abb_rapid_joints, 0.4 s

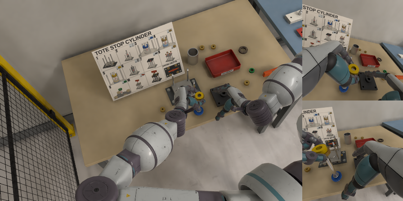R joints 92 39 -101 139 10 -98 150, 540 -9 104, 35 45 -82, 79 -62 0, 119, tips 21 -14 152, 34 130 154, 9 130 155. L joints -45 122 43 130 5 -19 147, 595 69 184, -6 -74 -67, -100 7 2, 22, tips 22 -27 153, 23 -84 154, 9 -56 79. Torso joints 452. Base. Camera 121 444 1350, 44 -14 -89, -52 -85 -12
T_ROB_R: MoveAbsJ [92.4,39.4,-101.1,139.4,10.3,-98.3,149.9], vmax, fine, tool0;
T_ROB_R: g_MoveTo 119.0;
T_ROB_R: Set_thumb [21.3,-13.9,151.8];
T_ROB_R: Set_index [33.7,130.0,153.6];
T_ROB_R: Set_middle [9.2,130.5,154.6];
T_ROB_L: MoveAbsJ [-44.7,122.0,43.5,130.0,5.1,-19.3,147.0], vmax, fine, tool0;
T_ROB_L: g_MoveTo 22.1;
T_ROB_L: Set_thumb [21.9,-27.5,153.3];
T_ROB_L: Set_index [22.7,-84.0,154.2];
T_ROB_L: Set_middle [8.9,-55.9,79.0];
Set_torso [452.4];
Set_base [0.0,0.0,0.0];

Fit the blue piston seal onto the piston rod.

T_ROB_R: Set_thumb [21.9,-13.4,151.8];
T_ROB_R: Set_index [33.6,130.0,153.4];
T_ROB_R: Set_middle [9.1,130.7,154.6];
T_ROB_L: MoveAbsJ [-49.8,122.5,46.3,128.3,2.5,-19.8,147.5], vmax, fine, tool0;
T_ROB_L: g_MoveTo 7.3;
T_ROB_L: Set_thumb [23.9,-50.9,147.8];
T_ROB_L: Set_index [25.7,-62.3,148.3];
T_ROB_L: Set_middle [9.0,-55.1,79.7];
Set_base [0.1,0.0,0.0];
